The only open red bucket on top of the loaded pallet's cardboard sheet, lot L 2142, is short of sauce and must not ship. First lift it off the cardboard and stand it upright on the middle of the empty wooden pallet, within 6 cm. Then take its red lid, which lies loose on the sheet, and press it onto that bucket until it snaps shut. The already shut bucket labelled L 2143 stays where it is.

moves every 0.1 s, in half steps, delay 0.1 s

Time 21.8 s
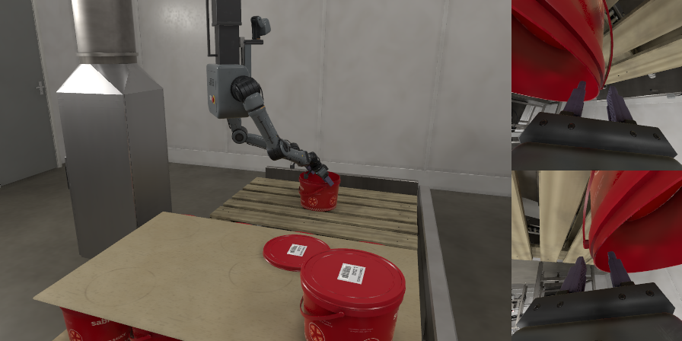C516 R611687821561577518472500596043e525615744 L594688881562577518471501596043e473621869

R495464495500500500493 L495462497500500500493
R489436483500500498500e497502453 L485436493
R480416467500500498480e494502429 L474418489500500498480
R468422445501500496500 L459420479501500494500e445506517
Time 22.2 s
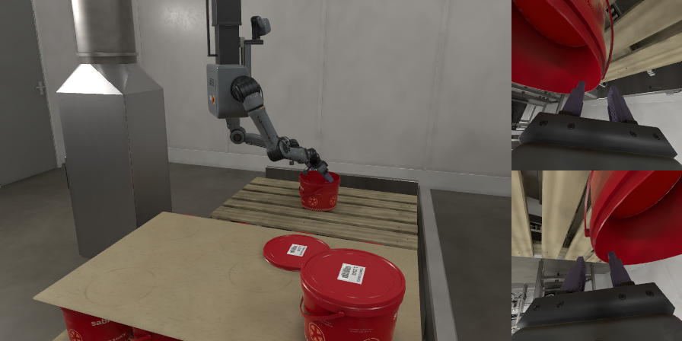C516 R609676819562576518472500596029e524615734 L591676880562576518471501596042e466622870

R461434429501500494487 L448432473501500494475
R457442420502500492500 L444440472503500495500
R461444421504500493491 L447444471504500493491
R469452432503500495500 L456454475502500492500
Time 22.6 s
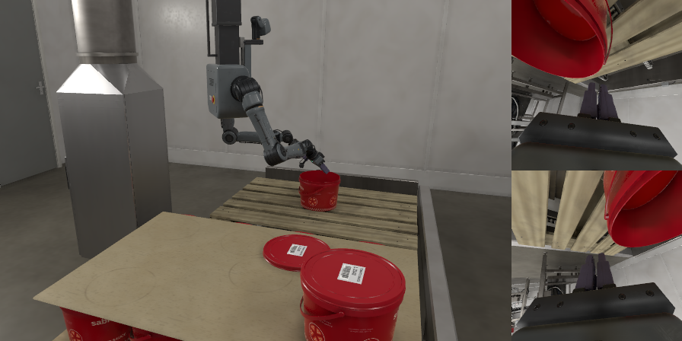C516 R602663805565574519472500596009e520614718 L581662875565574519472501596009e456622873

R475464450501500496500 L467466481
R487480475 L482480490500500498500
hold
R502500500
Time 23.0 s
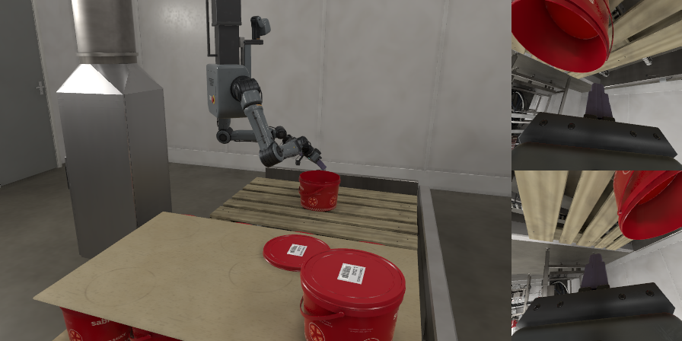C516 R596655794567572520471500596000e515611705 L574655870568571519472501596000e449622876

hold
hold
hold
R500502498
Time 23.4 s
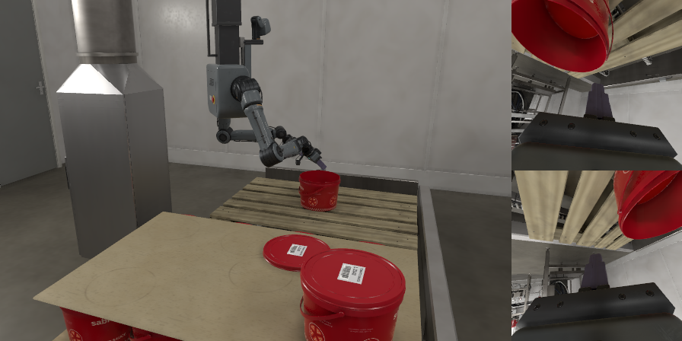C516 R596655794567572520471500596000e515611705 L574655870568571519472501596000e449622876

hold
hold
hold
B499498498
B498493494
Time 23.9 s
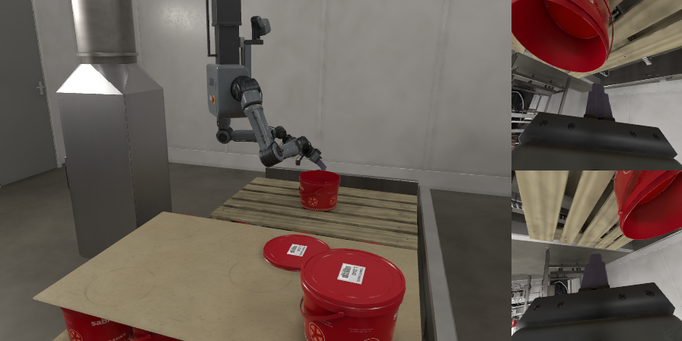C516 R596655794567572520472500596000e515611704 L574655870568571519472501596000e449622876

B496486488
B494478481
B487474475
R499500494 B481470470
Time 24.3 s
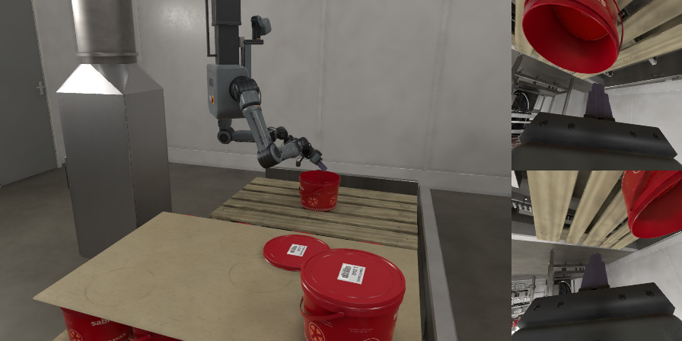C516 R596655780568572517476500597000e509611692 L577654858569571516476501597000e453622867

B476465464
B474460459
B473455456
B473450452
